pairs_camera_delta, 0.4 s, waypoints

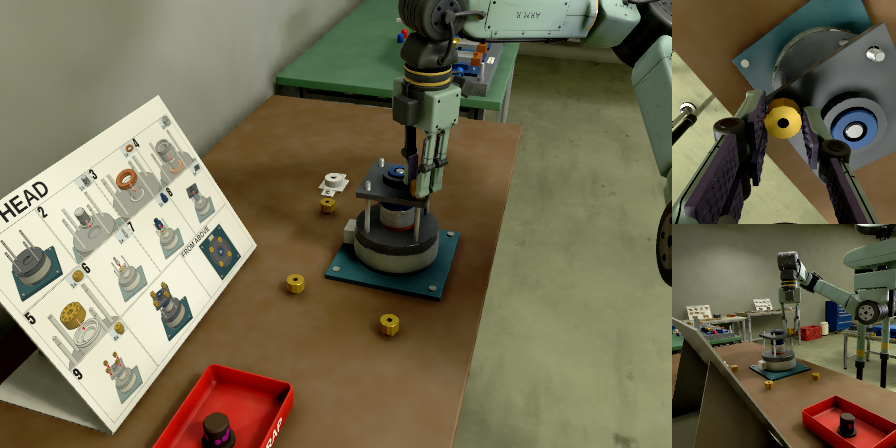R 125 -69 942, 1 84 55, -60 -44 67, 26. Base. Camera 643, -1 -84 -55

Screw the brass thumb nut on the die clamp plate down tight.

position x=+0 y=+0 z=-1 rotation rx=+0.0 ry=-0.2 rz=-0.1 grip=+11 | base forward=+1 left=+0 turn_left=+0.0
